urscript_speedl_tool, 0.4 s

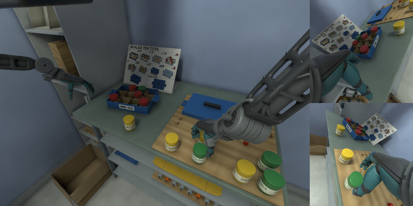R 152 432 327, 0 100 0, -26 0 96, 71, tips 15 4 124, 24 90 125, 7 90 125, -10 40 66. L -438 418 679, 0 100 0, -86 0 -50, 96, tips 15 12 123, 21 -106 124, 4 -106 125, -13 -107 122. Base. Camera 532, -3 59 81, 100 5 0

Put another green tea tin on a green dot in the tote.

speedl(in_tool([0.000, 0.000, 0.027, 0.00, 0.00, 0.00]), a=5) # right
rq_move(70) # right
set_thumb([0.000, 0.003, 0.000]) # right
set_index([0.000, -0.003, 0.000]) # right
set_middle([0.000, 0.000, 0.000]) # right
set_ring([0.000, 0.000, 0.000]) # right
speedl(in_tool([0.000, 0.000, 0.000, 0.00, 0.00, 0.00]), a=5) # left
rq_move(0) # left
set_thumb([0.000, 0.000, 0.000]) # left
set_index([0.000, 0.000, 0.000]) # left
set_middle([0.000, 0.000, 0.000]) # left
set_ring([0.000, 0.000, 0.000]) # left
set_base([0.000, 0.000, 0.000])
